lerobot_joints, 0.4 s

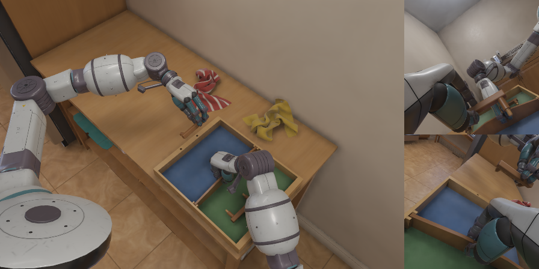R joints 94 34 -50 108 84 -81 -24, 680 -3 52, 1 1 -100, 8 100 2, 2, tips 21 44 153, 29 65 154, 6 67 154. L joints -60 119 98 95 160 -58 -77, 727 163 202, 0 -65 -76, 0 76 -65, 10, tips 21 -41 153, 28 -71 155, 6 -71 154. Torso joints 284. Base. Camera 227 -364 1114, 41 42 -81, 70 -71 -1
{"right_j1.pos": 93.7, "right_j2.pos": 33.9, "right_j3.pos": -50.2, "right_j4.pos": 108.0, "right_j5.pos": 84.2, "right_j6.pos": -81.0, "right_j7.pos": -23.6, "right_grip.pos": 2, "right_thumb_x.pos": 21.4, "right_thumb_y.pos": 43.5, "right_thumb_z.pos": 153.4, "right_index_x.pos": 29.1, "right_index_y.pos": 64.6, "right_index_z.pos": 154.2, "right_middle_x.pos": 5.7, "right_middle_y.pos": 67.4, "right_middle_z.pos": 154.0, "left_j1.pos": -59.6, "left_j2.pos": 119.4, "left_j3.pos": 98.2, "left_j4.pos": 94.8, "left_j5.pos": 160.1, "left_j6.pos": -58.0, "left_j7.pos": -77.5, "left_grip.pos": 8, "left_thumb_x.pos": 21.3, "left_thumb_y.pos": -40.6, "left_thumb_z.pos": 153.1, "left_index_x.pos": 28.4, "left_index_y.pos": -70.7, "left_index_z.pos": 155.0, "left_middle_x.pos": 6.0, "left_middle_y.pos": -71.4, "left_middle_z.pos": 153.7, "t1.pos": 284.5, "forward.pos": 0.0, "left.pos": 0.0, "turn_left.pos": 0.0}

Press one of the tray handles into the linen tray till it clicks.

{"right_j1.pos": 94.0, "right_j2.pos": 33.8, "right_j3.pos": -50.1, "right_j4.pos": 108.1, "right_j5.pos": 84.4, "right_j6.pos": -81.3, "right_j7.pos": -23.4, "right_grip.pos": 0, "right_thumb_x.pos": 28.8, "right_thumb_y.pos": 73.0, "right_thumb_z.pos": 142.2, "right_index_x.pos": 28.8, "right_index_y.pos": 40.0, "right_index_z.pos": 141.5, "right_middle_x.pos": 6.2, "right_middle_y.pos": 60.3, "right_middle_z.pos": 150.9, "left_j1.pos": -59.6, "left_j2.pos": 119.4, "left_j3.pos": 98.2, "left_j4.pos": 94.8, "left_j5.pos": 160.1, "left_j6.pos": -58.0, "left_j7.pos": -77.4, "left_grip.pos": 0, "left_thumb_x.pos": 24.7, "left_thumb_y.pos": -63.6, "left_thumb_z.pos": 145.2, "left_index_x.pos": 28.9, "left_index_y.pos": -53.8, "left_index_z.pos": 148.0, "left_middle_x.pos": 6.7, "left_middle_y.pos": -65.2, "left_middle_z.pos": 150.2, "t1.pos": 284.4, "forward.pos": 0.0, "left.pos": 0.0, "turn_left.pos": 0.0}
